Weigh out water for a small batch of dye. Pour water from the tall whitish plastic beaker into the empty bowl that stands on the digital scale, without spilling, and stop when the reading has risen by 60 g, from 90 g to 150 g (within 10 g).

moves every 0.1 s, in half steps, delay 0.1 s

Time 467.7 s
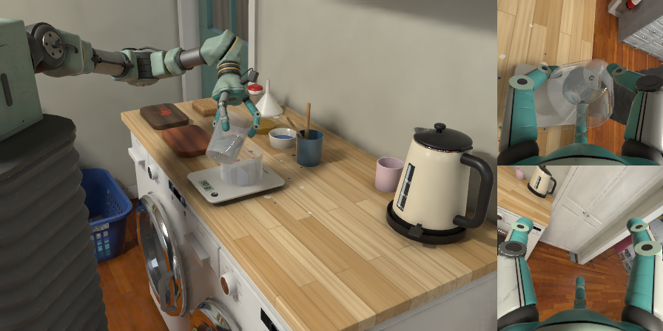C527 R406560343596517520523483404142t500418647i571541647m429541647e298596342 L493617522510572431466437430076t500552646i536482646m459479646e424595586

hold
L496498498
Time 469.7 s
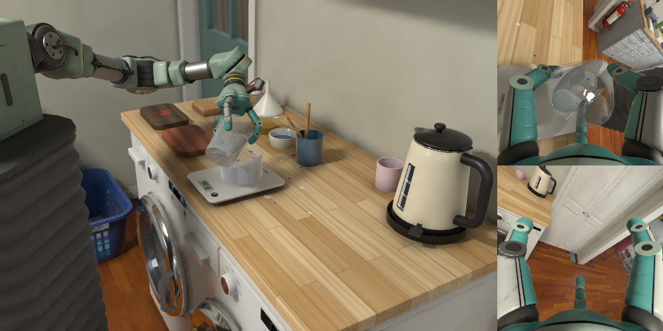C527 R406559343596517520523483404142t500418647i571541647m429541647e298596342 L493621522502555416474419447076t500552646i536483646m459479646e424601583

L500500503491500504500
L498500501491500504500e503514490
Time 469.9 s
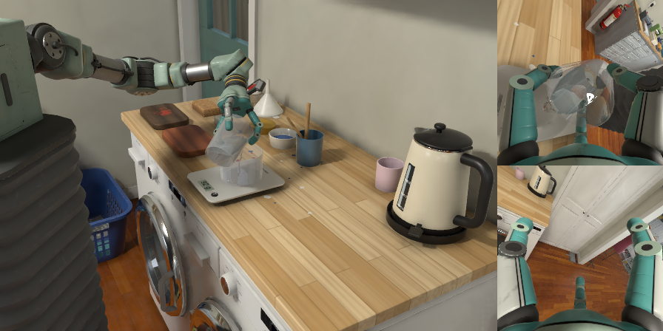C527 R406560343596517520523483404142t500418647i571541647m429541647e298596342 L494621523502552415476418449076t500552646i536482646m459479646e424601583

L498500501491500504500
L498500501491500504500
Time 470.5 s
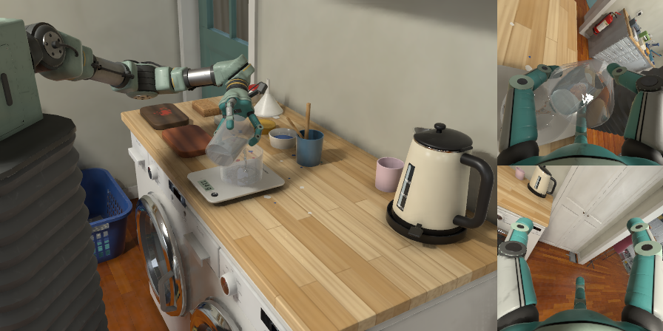C527 R406560343596517520523483404142t500418647i571541647m429541647e298596342 L494621523500546411478413455076t500552646i536483646m459479646e424603581

L497490495522500489500
L494486492531500485500
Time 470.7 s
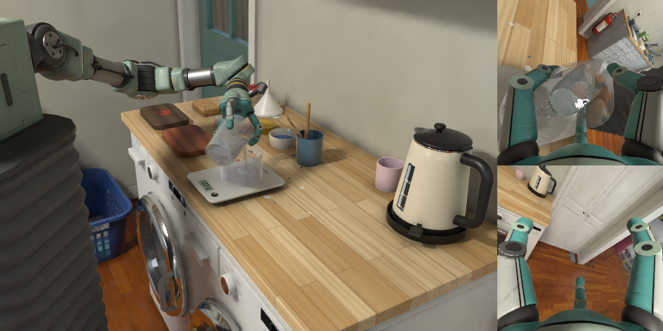C527 R406560343596517520523483404142t500418647i571541647m429541647e298596342 L494621523501550413477416452076t500552646i536483646m459479646e424602582

L493484493533500484500i479517492m529526487
L494488495524500488500
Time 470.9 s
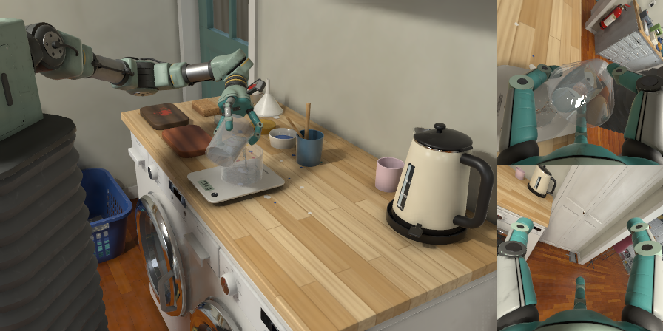C527 R406560343596517520523483404142t500418647i571541647m429541647e298596342 L493620522503558418473422444076t500552646i536483646m459479646e424600583

hold
Lt500474496m528526488
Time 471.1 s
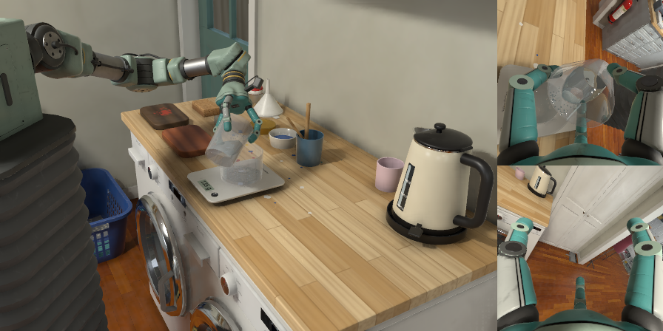C527 R406560343596517520523483404142t500418647i571541647m429541647e298596342 L493620522505562422471426440076t500553646i536483646m459480646e424598584

L498496501
hold
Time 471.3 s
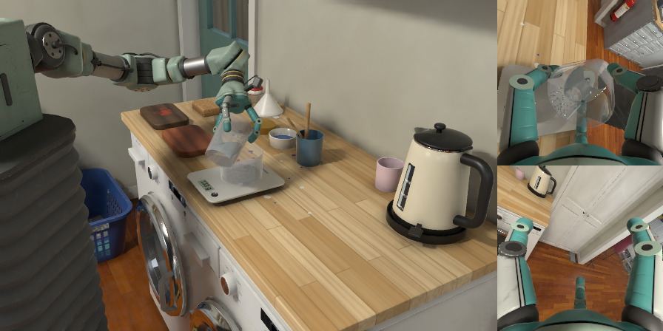C527 R406560343596517520523483404142t500418647i571541647m429541647e298596342 L493620522505562422471426439076t500553646i536483646m459480646e424598584

Lt500472495i480516493
hold
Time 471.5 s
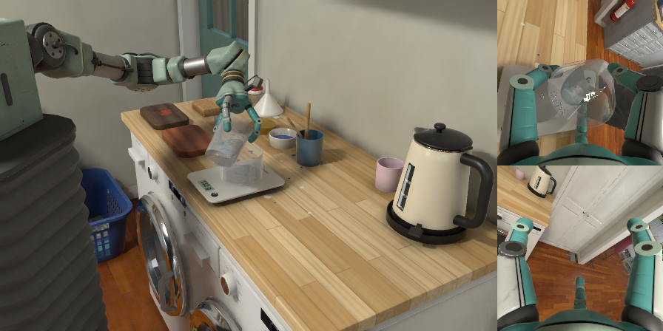C527 R406560343596517520523483404142t500418647i571541647m429541647e298596342 L493620522505562422471426439076t500554646i536484646m459481646e424598584

L497496500
hold
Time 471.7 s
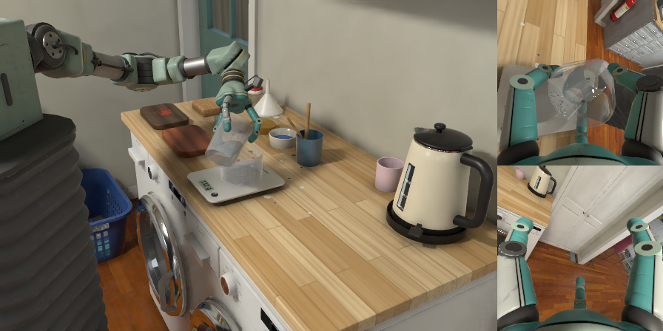C527 R406560343596517520523483404142t500418647i571541647m429541647e298596342 L493620522505562422471426439076t500554646i536484646m459481646e424598584

hold
hold
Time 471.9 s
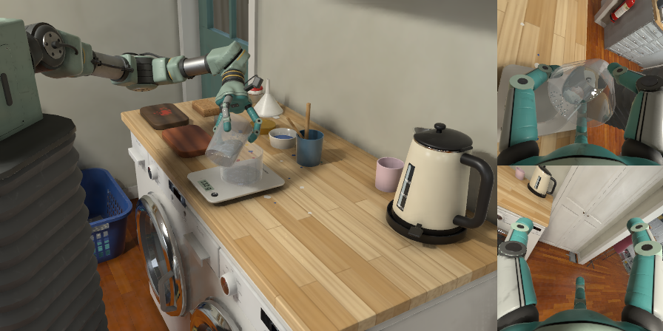C527 R406560343596517520523483404142t500418647i571541647m429541647e298596342 L493620522505562422471426439076t500554646i536484646m459481646e424598584

hold
hold
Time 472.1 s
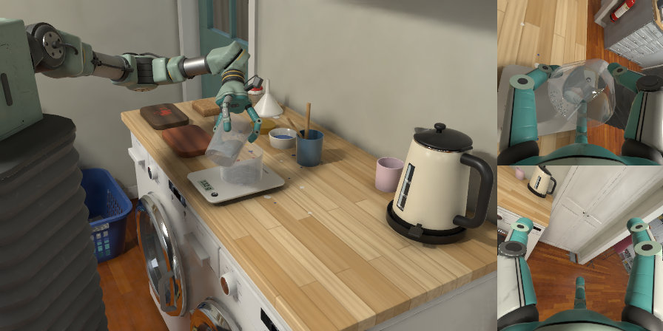C527 R406560343596517520523483404142t500418647i571541647m429541647e298596342 L493620522505562422471426439076t500554646i536484646m459481646e424598584

hold
Li481516493
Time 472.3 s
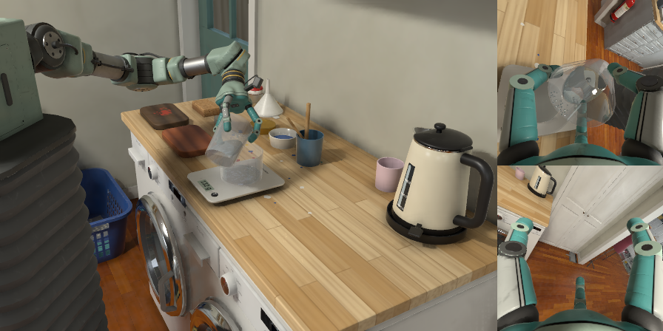C527 R406560343596517520523483404142t500418647i571541647m429541647e298596342 L493620522505562422471426439076t500554646i536484646m459481646e424598584

hold
hold
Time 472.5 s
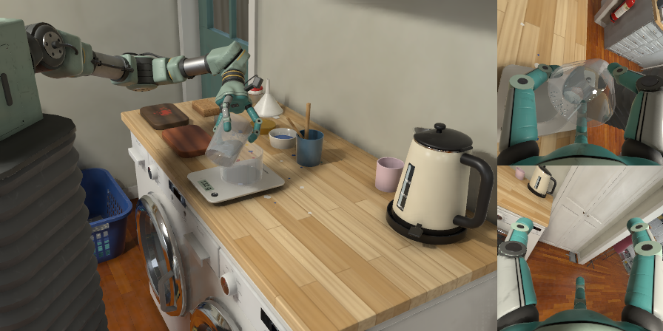C527 R406560343596517520523483404142t500418647i571541647m429541647e298596342 L493620522505562422471426439076t500554646i536484646m459481646e424598584

hold
hold
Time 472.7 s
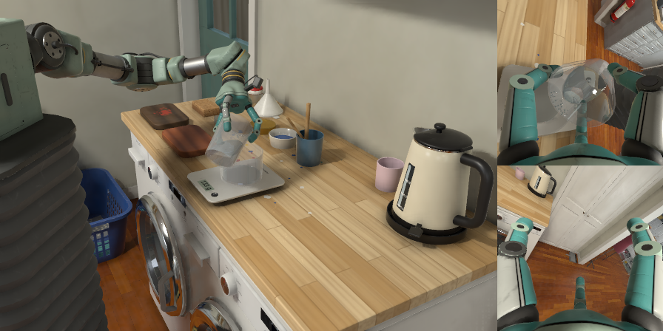C527 R406560343596517520523483404142t500418647i571541647m429541647e298596342 L493620522505562422471426439076t500554646i536484646m459481646e424598584

hold
hold
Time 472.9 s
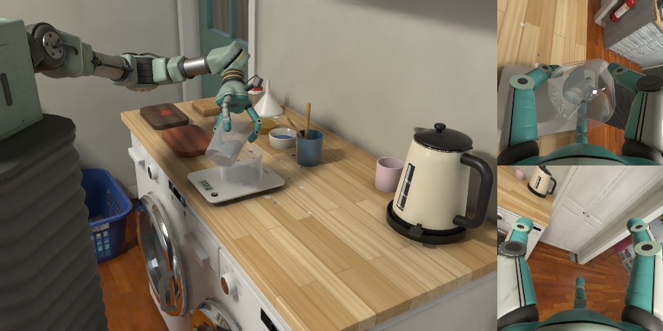C527 R406560343596517520523483404142t500418647i571541647m429541647e298596342 L493620522505562422471426439076t500554646i536484646m459481646e424598584

hold
hold
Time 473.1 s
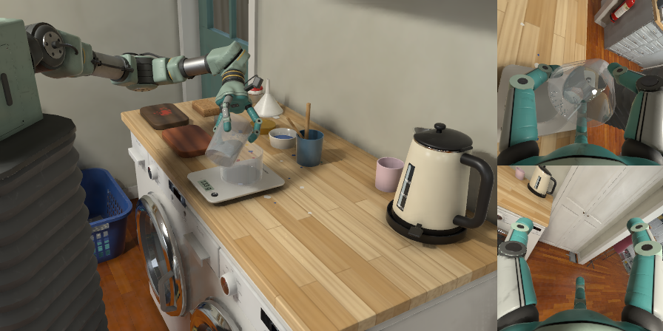C527 R406560343596517520523483404142t500418647i571541647m429541647e298596342 L493620522505562422471426439076t500554646i536484646m459481646e424598584

L498500501489500505500
L499504506480500509500e499524488
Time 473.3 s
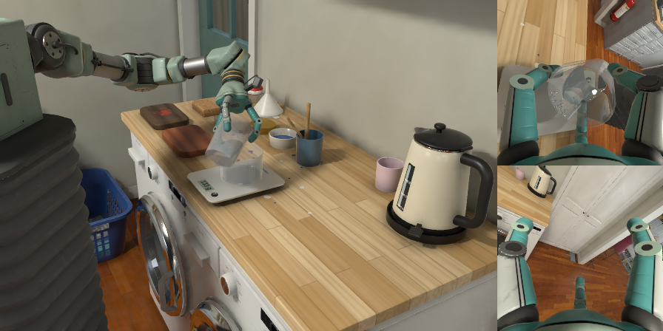C527 R406560343596517520523483404142t500418647i571541647m429541647e298596342 L493620522504561421471425440076t500554646i536484646m459481646e424598584

L500508507472500512500
L500508507470500514500t500473496i482516494
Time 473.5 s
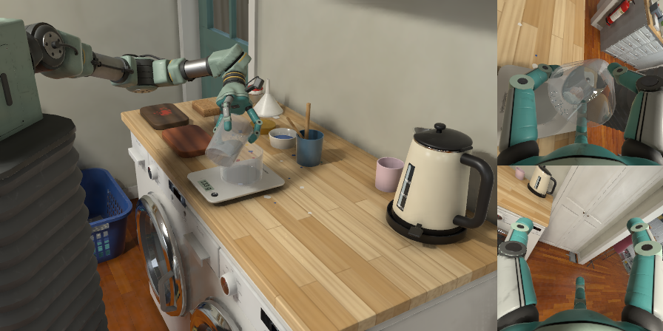C527 R406560343596517520523483404142t500418647i571541647m429541647e298596342 L493620522502556417474420446076t500554646i536484646m459481646e424601583

L501504504476500512500
L500502503484500509500
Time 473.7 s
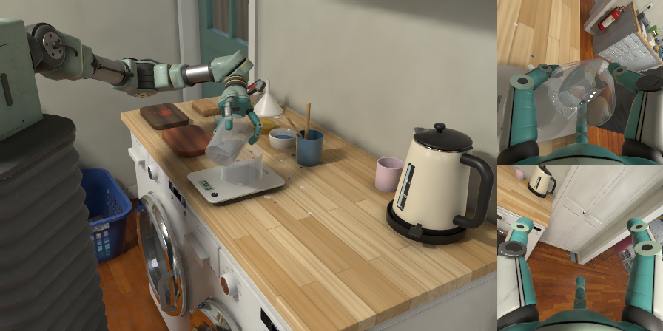C527 R406560343596517520523483404142t500418647i571541647m429541647e298596342 L493621523501550414476416451077t500554646i536484646m459481646e424602582

L500498503489500505500t500472495i482516493
hold
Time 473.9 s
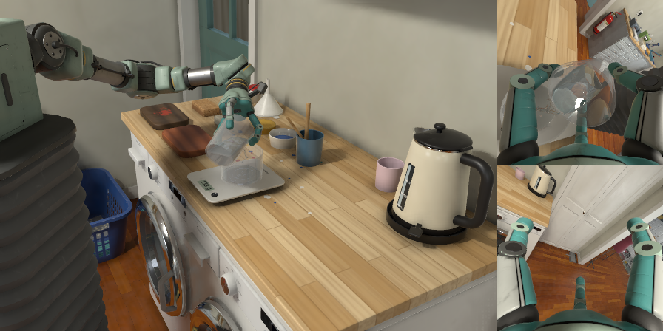C527 R406559343596517520523483404142t500418647i571541647m429541647e298596342 L494621523500546411479413455077t500554646i537485646m459481646e424603582

L496494498507500495500
L495490493522500489500
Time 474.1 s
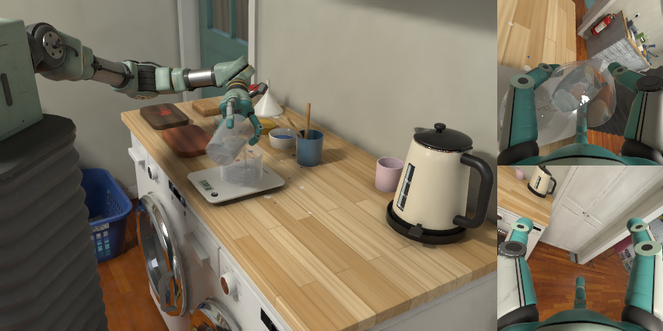C527 R406560343596517520523483404142t500418647i571541647m429541647e298596342 L494621523500546411479413455077t500554646i537485646m459481646e424603581

L494486492533500484500
L493484493535500483500
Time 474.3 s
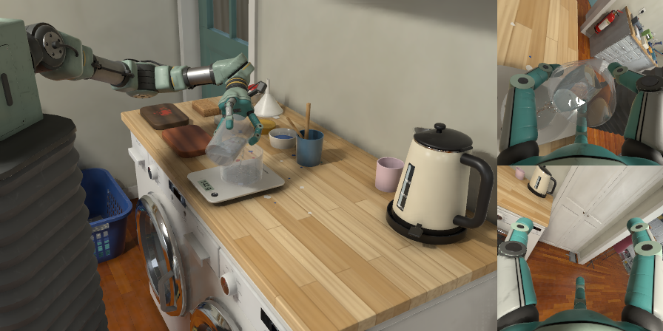C527 R406559343596517520523483404142t500418647i571541647m429541647e298596342 L494621523501551414476416450076t500554646i537485646m459481646e424602582

L494486495525500487500
hold
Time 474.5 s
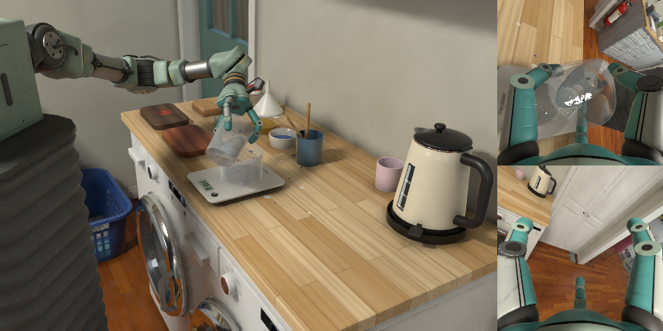C527 R406560343596517520523483404142t500418647i571541647m429541647e298596342 L493620522503559419473423443076t500554646i537485646m459481646e424600584

hold
hold
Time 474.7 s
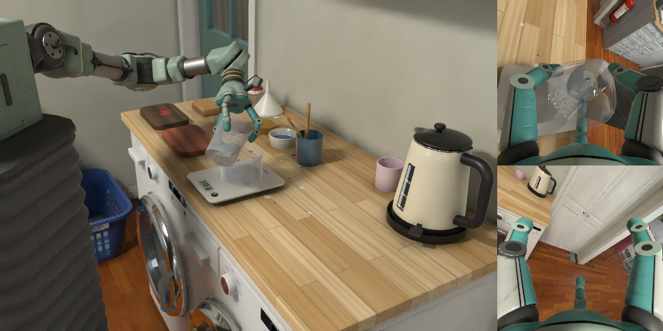C527 R406560343596517520523483404142t500418647i571541647m429541647e298596342 L493620522505562422471426440076t500554646i537485646m459481646e424598584

hold
hold
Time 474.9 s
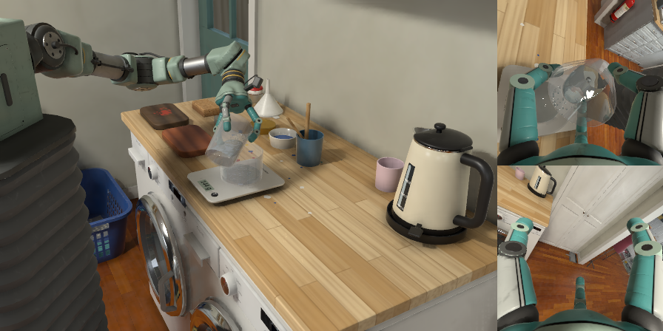C527 R406560343596517520523483404142t500418647i571541647m429541647e298596342 L493620522505562422471426440076t500554646i537485646m459481646e424598584

hold
hold
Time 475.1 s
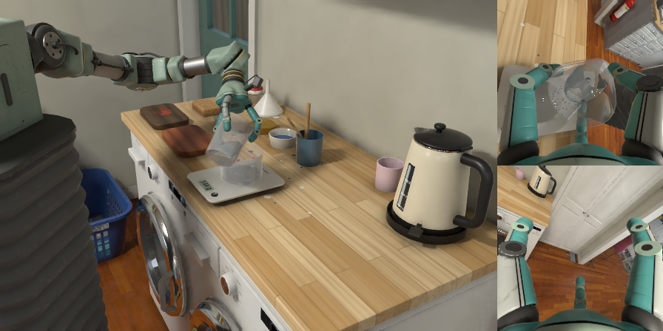C527 R406560343596517520523483404142t500418647i571541647m429541647e298596342 L493620522505562422471426440076t500554646i537485646m459481646e424598585

hold
hold
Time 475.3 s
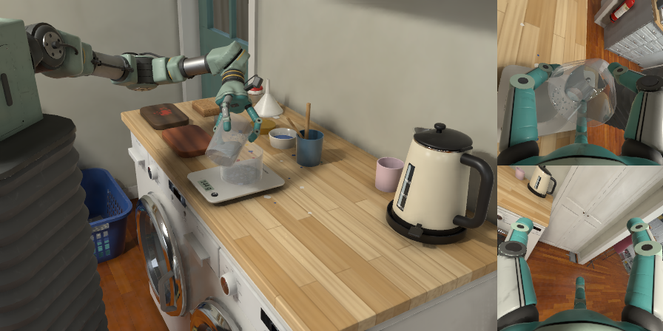C527 R406560343596517520523483404142t500418647i571541647m429541647e298596342 L493620522505562422471426440076t500554646i537485646m459481646e424598585

hold
hold
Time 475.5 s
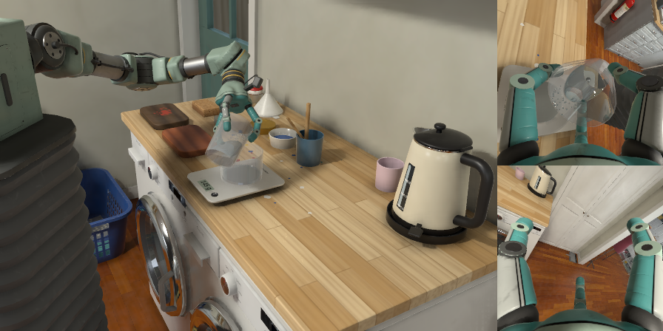C527 R406560343596517520523483404142t500418647i571541647m429541647e298596342 L493620522505562422471426440076t500554646i537485646m459481646e424598585

hold
hold
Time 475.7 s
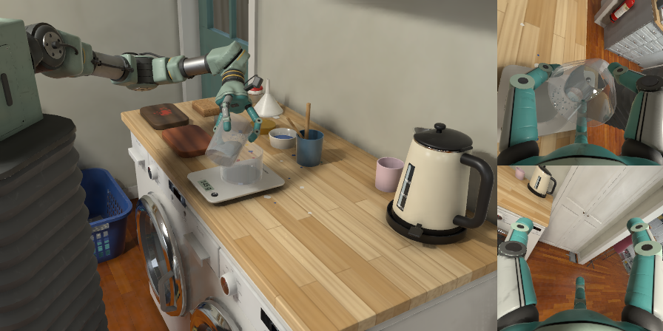C527 R406560343596517520523483404142t500418647i571541647m429541647e298596342 L493620522505562422471426440076t500554646i537485646m459481646e424598585

L497496500502500499500
L499496491505502497500
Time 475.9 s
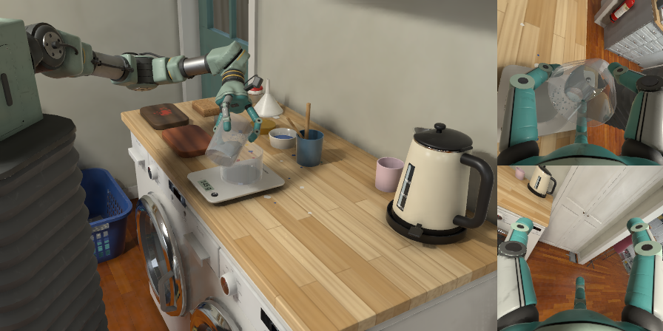C527 R406560343596517520523483404142t500418647i571541647m429541647e298596342 L493620522505562422471426440076t500554646i537485646m459481646e424598585

L502494482507506493500e515506490
L507490458511510488500e531512478
